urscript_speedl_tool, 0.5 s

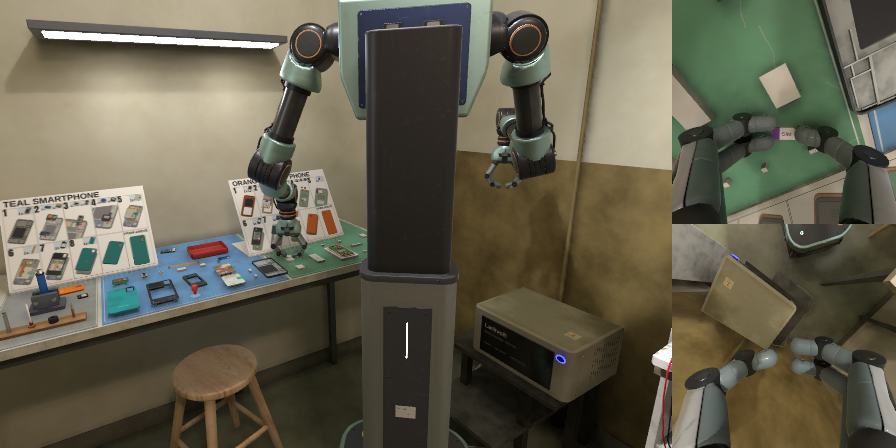R 572 280 1381, 0 100 0, -93 0 37, 13, tips 0 -15 130, 12 14 130, -12 15 131. L -183 512 1380, -1 100 0, -100 -1 0, 18, tips 0 19 129, 12 -15 129, -12 -17 130. Base. Camera 511, -1 27 96, 100 3 0

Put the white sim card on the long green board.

speedl(in_tool([0.000, -0.001, 0.000, 0.00, 0.00, 0.00]), a=5) # right
rq_move(229) # right
set_thumb([0.000, 0.000, 0.000]) # right
set_index([0.000, 0.000, 0.000]) # right
set_middle([0.000, 0.000, 0.000]) # right
speedl(in_tool([-0.007, -0.029, -0.002, 0.00, -0.01, 0.46]), a=5) # left
rq_move(224) # left
set_thumb([0.000, 0.000, 0.000]) # left
set_index([0.000, 0.000, 0.000]) # left
set_middle([0.000, 0.000, 0.000]) # left
set_base([0.000, 0.000, 0.000])
